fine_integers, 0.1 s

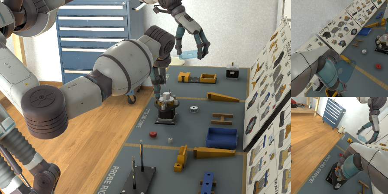R 653 -21 115, -1 0 -100, -8 100 0, 0, tips 21 43 153, 24 73 155, 9 54 84. L 733 296 176, 0 0 -100, -90 43 0, 87, tips 21 -4 153, 34 -112 155, 9 -112 154. Base. Camera 950 -1467 691, -21 90 -37, 98 22 -4
65348,-2076,11540,1186,-31341,36,39,2139,4287,15345,2395,7307,15496,868,5425,8420,73283,29642,17604,16838,-26522,40,8747,2122,-395,15345,3422,-11207,15458,895,-11156,15420,0,0,0

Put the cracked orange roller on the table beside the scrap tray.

67979,-4165,12140,1182,-31329,32,0,2162,4696,15238,2429,6950,15393,862,5429,8344,73278,29635,17566,16837,-26518,32,7253,2181,-3082,15247,3311,-9902,15471,895,-9865,15263,-1,1,-1
